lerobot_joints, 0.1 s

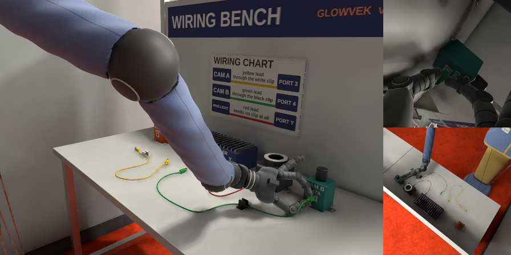R joints 51 60 -101 77 30 -51 62, 874 -731 47, 77 -55 -32, 55 34 76, 65, tips 0 -22 177, 15 127 155, -15 6 171. Torso joints 929. Base. Camera 36 -1150 518, 63 73 -28, 76 -65 1
{"j1.pos": 51.1, "j2.pos": 59.7, "j3.pos": -100.5, "j4.pos": 77.3, "j5.pos": 29.5, "j6.pos": -50.9, "j7.pos": 61.5, "grip.pos": 43, "thumb_x.pos": 0.0, "thumb_y.pos": -21.6, "thumb_z.pos": 176.5, "index_x.pos": 15.2, "index_y.pos": 126.6, "index_z.pos": 155.0, "middle_x.pos": -15.2, "middle_y.pos": 5.7, "middle_z.pos": 171.4, "t1.pos": 929.0, "forward.pos": 0.0, "left.pos": 0.0, "turn_left.pos": 0.0}

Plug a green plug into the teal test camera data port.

{"j1.pos": 51.1, "j2.pos": 59.5, "j3.pos": -100.2, "j4.pos": 76.8, "j5.pos": 28.5, "j6.pos": -50.3, "j7.pos": 62.1, "grip.pos": 33, "thumb_x.pos": 0.0, "thumb_y.pos": -19.6, "thumb_z.pos": 176.5, "index_x.pos": 15.2, "index_y.pos": 127.2, "index_z.pos": 155.2, "middle_x.pos": -15.2, "middle_y.pos": -8.9, "middle_z.pos": 164.3, "t1.pos": 928.7, "forward.pos": 0.1, "left.pos": -0.2, "turn_left.pos": 0.0}
